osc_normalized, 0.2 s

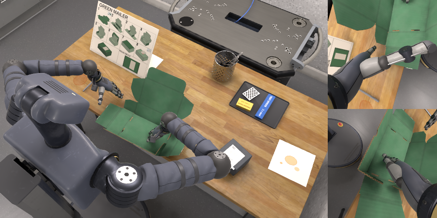R 420 -121 786, -1 -42 -91, 6 91 -42, 29, tips 55 104 74, 26 140 101, 4 155 101, -18 145 97, -40 123 85. L 431 295 820, -32 25 -91, -70 58 40, 96, tips 122 -3 33, 27 -146 94, 5 -155 100, -18 -145 98, -39 -123 85. Base. Camera -102 -491 2063, 45 32 -83, 59 -81 0

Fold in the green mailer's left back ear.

[0.000, 0.000, 0.000, 0.000, 0.000, 0.000, 0.46, 0.000, 0.000, 0.000, 0.000, 0.000, 0.000, 0.001, -0.006, 0.001, 0.000, 0.000, 0.000, 0.000, 0.000, 0.000, 0.181, -0.008, -0.012, 0.020, 0.012, 0.027, -1.00, 0.000, 0.000, 0.000, 0.000, 0.000, 0.000, 0.000, 0.000, 0.000, 0.000, 0.000, 0.000, 0.000, 0.000, 0.000, 0.000, 0.000, 0.000]
